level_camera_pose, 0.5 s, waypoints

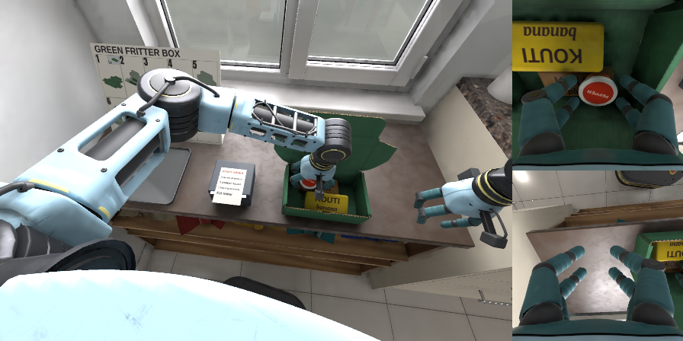R 403 446 177, 2 100 8, -98 0 19, 34, tips 18 -25 131, 19 25 131, -19 25 131, -19 -25 131. L 158 524 314, 2 98 17, -99 0 13, 57, tips 19 37 130, 19 -36 131, -19 -36 131, -19 36 131. Base. Head 17 56. Camera 1318, 0 83 56, 100 0 0
R601612294502600508402500519034t500500500i500500500m500500500r500500500 L539631328502598517401500513057t500500500i500500500m500500500r500500500 B500500500 E500500

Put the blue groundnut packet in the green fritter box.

R601611294502600508402500519034m500501500 L533617326502598517401500513059t499500500i500497500m500498500r500502500
